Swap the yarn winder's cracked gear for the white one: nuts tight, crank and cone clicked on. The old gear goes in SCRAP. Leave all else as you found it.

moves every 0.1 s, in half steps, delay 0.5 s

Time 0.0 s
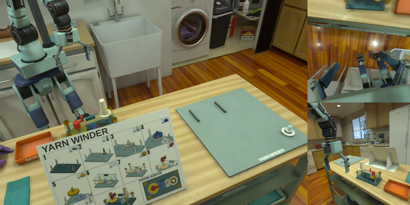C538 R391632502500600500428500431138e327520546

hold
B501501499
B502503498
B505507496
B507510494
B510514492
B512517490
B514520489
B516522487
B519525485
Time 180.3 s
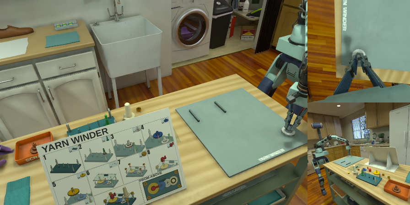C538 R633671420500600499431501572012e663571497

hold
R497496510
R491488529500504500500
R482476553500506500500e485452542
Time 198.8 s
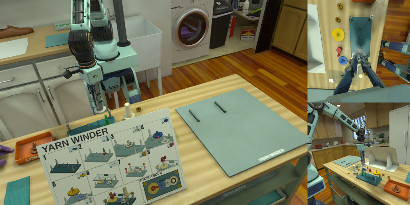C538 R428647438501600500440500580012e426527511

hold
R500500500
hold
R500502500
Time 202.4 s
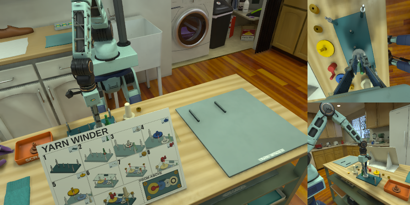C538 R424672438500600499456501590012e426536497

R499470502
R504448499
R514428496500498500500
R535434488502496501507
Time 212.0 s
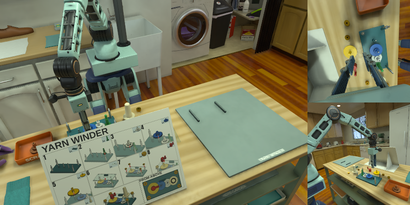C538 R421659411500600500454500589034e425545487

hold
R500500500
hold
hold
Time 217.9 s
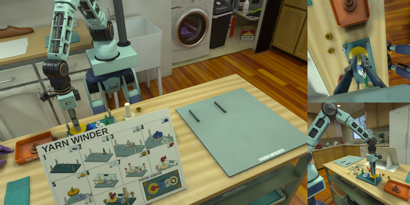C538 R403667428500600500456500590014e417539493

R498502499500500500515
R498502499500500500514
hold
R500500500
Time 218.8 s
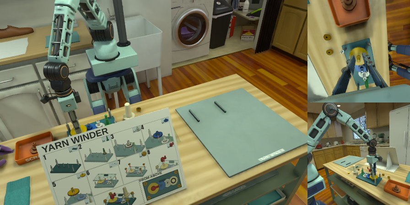C538 R403669428500600500456500590028e417540492

R575454508500468500500
R601482510502460501500
R612494509502456501500
R608500510502456501500e522498503
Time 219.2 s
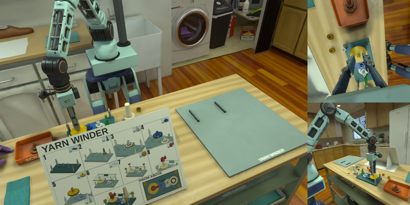C538 R403662428500600499455501589028e418537496

R601500510501458498500
R601500512501458498500
R604502515500456500500
R608504516500456500500
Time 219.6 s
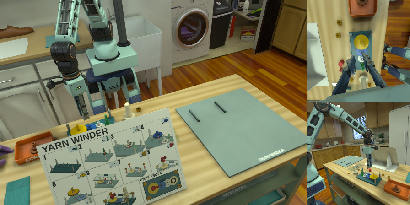C538 R418651429500600499437501577028e422532503

R608506516501456498500
R606506516501458498500
R607508512501458498500
R601518510500456500500
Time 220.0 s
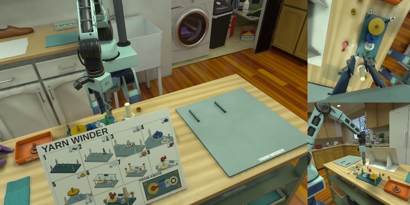C538 R441651432500600500415500553028e428532503

R593536510500456500500
R579554509501458498500
R557570505499462498500
R531570501499470498500
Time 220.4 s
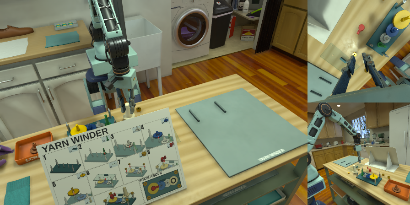C538 R464652435500600500402500522028e435533502

R512554502499478498500
R502534501500488500500
R498518501500496500500
R500508500
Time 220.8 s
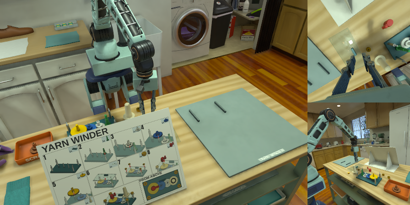C538 R485660437500600501401500489028e444540496

hold
hold
R501514498
R499528496500502500500
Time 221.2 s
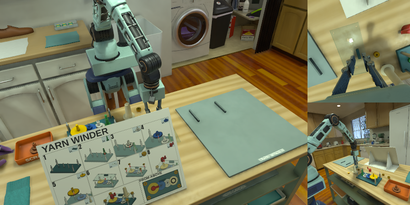C538 R489672438500600501404500472028e447546491

R501530498
R500522500
R500512500
hold
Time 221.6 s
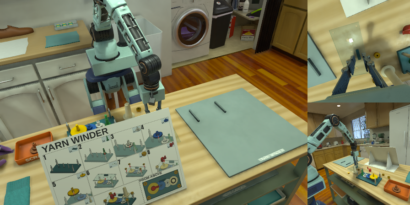C538 R489673438500600500404500472028e447546491

hold
R500498500500500500479
hold
R500500500
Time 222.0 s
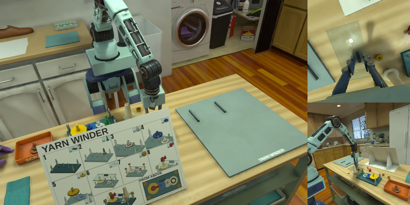C538 R489678437500600500404500472028e448549488

hold
hold
hold
R499498502
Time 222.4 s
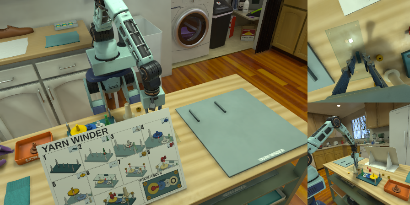C538 R489679437500600500404500472027e449550488

R499486502
R500474500
R500470500
R500474500
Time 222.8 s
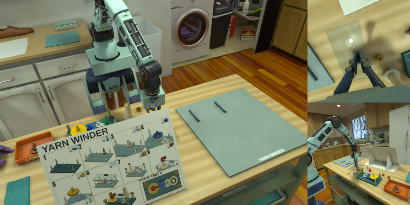C538 R489679437500600500404500472012e449550488

R500484500
hold
hold
R500474500500504500500
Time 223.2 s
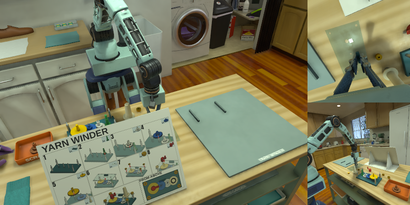C538 R489676437500600500404500472012e448548489

R498444499500512500500
R485418500498526499500
R466410500500542500500
R437420502500550500500
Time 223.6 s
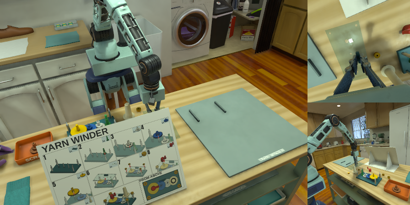C538 R489673437500600500404500473012e447546491

R413440503502550501500e455460539
R400464505502550499500
R394482505502550501500
R392494505500550500500
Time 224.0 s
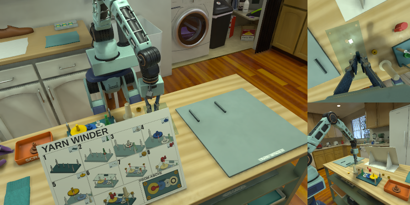C538 R488662437500600500402500483012e445541496

R389498506500550500500
R385498507501550502500
R387500507501550502500
R387502507499550502500
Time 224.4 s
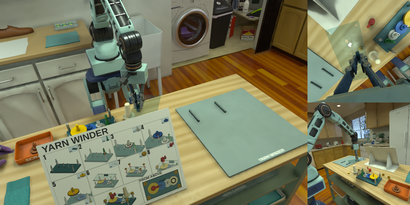C538 R470649438501600500402501520012e436532505

R393506507500548500500
R400516505500548500500
R415528504500544500500
R448534501499528502500
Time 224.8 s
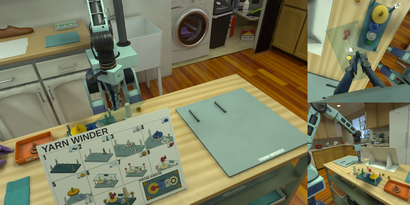C538 R446648439501600500417501556012e429528510

R479534500501514502500
R496524499
R501512498
R502504501498500499500
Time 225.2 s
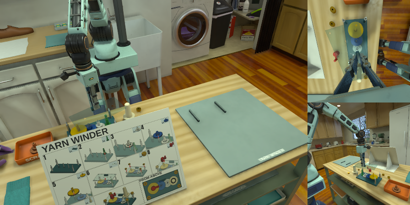C538 R422650441501600500444501583012e424527511

R502500501
hold
hold
R500504500
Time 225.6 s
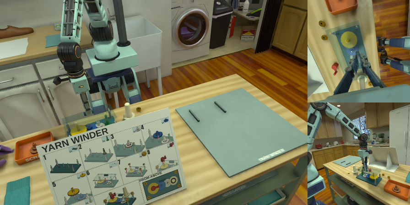C538 R415657441500600501456499590012e422529507

R498512499
R500518500
R502516501
R502508501
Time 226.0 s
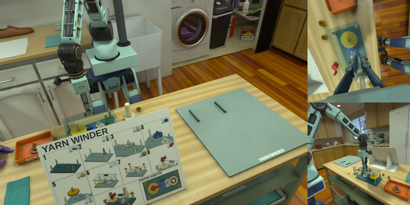C538 R415657441500600500456500590012e422529507

R500502500
hold
hold
R500506500
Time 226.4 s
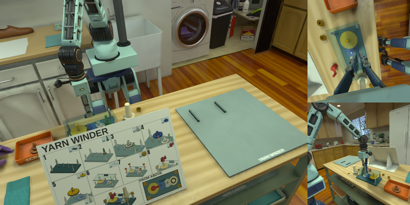C538 R415660441500600500456500590012e422530505

R499514502
R500516500
R500510500
R500504500
hold
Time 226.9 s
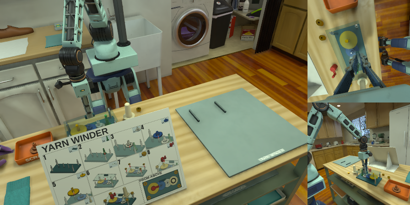C538 R415661441500600500456500590012e422531504

hold
R500502500500500500515
R500502500500500500514
hold
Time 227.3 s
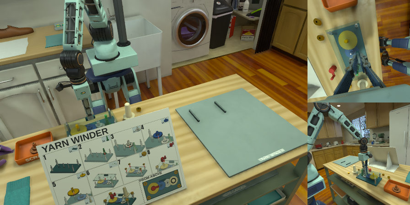C538 R415664441500600500456500590012e422532503

R500500500
R500496500
R501478498
R500460492500494500500
R495454463500460500500
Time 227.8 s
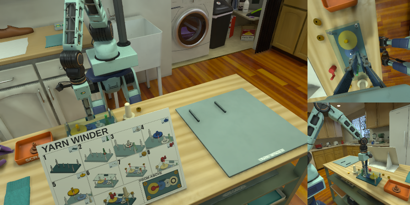C538 R415664441500600500456500590017e422532503

R487460433500422500517
R481476411500406500500
R479490404500402500500
R478504399500400500500e457556435
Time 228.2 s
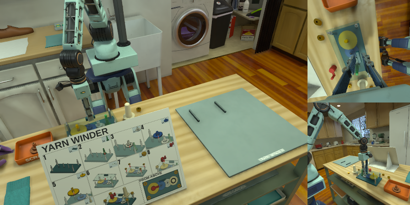C538 R415663441500600500456500590026e422531504

R478514399498400499500
R481530404498402499500
R486546414498402499500
R491564434498406499500
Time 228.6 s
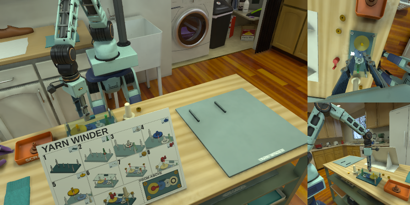C538 R413654428500600500419500559037e418534500

R494570458496418499500
R498560479496440501500
R502542492498464501500
R502524499
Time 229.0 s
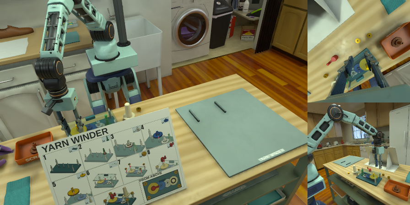C538 R409657407501600501401501489043e410548485

R499512502498496499500
R499504502
hold
hold
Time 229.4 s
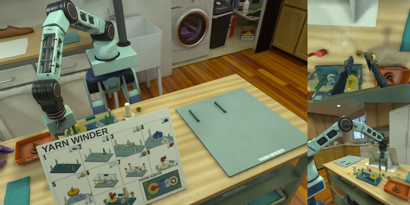C538 R407670397501600501424501435043e405562475

R499514502
R497528503
R497530503
R498522501
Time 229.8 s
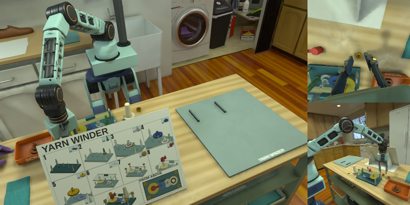C538 R407674397501600500430501429043e404564475

R499512502
hold
hold
R500500500500500500474
